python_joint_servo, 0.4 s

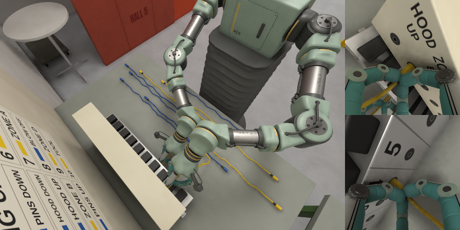R joints 71 -6 -99 53 57 -71 -81, 684 77 55, 64 0 -77, -77 0 -64, 2, tips 0 -4 128, 10 5 133, -10 5 133. L joints 81 29 -86 77 70 -74 -102, 734 181 191, 64 0 -77, 77 0 64, 2, tips 0 4 128, 10 -6 134, -9 -5 134. Torso joints 465. Base. Camera 767 251 839, -31 -36 -88, -71 70 -3
right.servo_j([1.246, -0.112, -1.720, 0.927, 0.995, -1.235, -1.421])
right.gripper.move(0.002)
right.move_thumb(0.000, -0.004, 0.128)
right.move_index(0.010, 0.005, 0.133)
right.move_middle(-0.010, 0.005, 0.133)
left.servo_j([1.412, 0.505, -1.503, 1.352, 1.219, -1.292, -1.778])
left.gripper.move(0.002)
left.move_thumb(0.000, 0.004, 0.128)
left.move_index(0.010, -0.006, 0.134)
left.move_middle(-0.009, -0.005, 0.134)
torso.move(0.465)
base.move(0.000, 0.000, 0.000)

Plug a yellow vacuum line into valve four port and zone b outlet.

right.servo_j([1.246, -0.099, -1.721, 0.966, 0.988, -1.261, -1.389])
right.gripper.move(0.000)
right.move_thumb(0.000, 0.001, 0.124)
right.move_index(-0.008, -0.005, 0.118)
right.move_middle(0.007, -0.004, 0.118)
left.servo_j([1.411, 0.519, -1.505, 1.386, 1.212, -1.304, -1.753])
left.gripper.move(0.000)
left.move_thumb(0.000, -0.002, 0.124)
left.move_index(-0.007, 0.004, 0.118)
left.move_middle(0.009, 0.005, 0.118)
